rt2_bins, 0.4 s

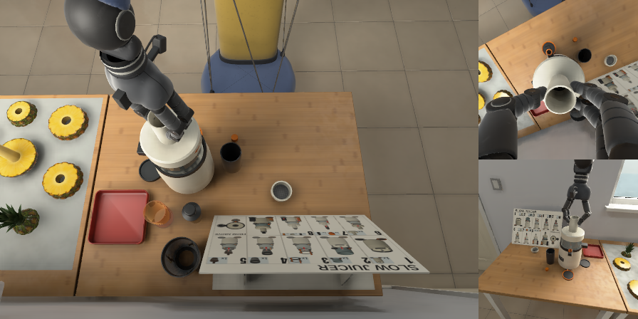R 761 -184 316, 0 1 -100, 45 89 1, 38, tips 0 -30 176, 15 30 178, -15 31 177. Base. Camera 1046 -14 855, -35 -2 -94, -1 100 -2

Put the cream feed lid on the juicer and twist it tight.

0 128 129 127 128 128 128 187 128 105 136 128 147 134 128 147 134 128 128 128
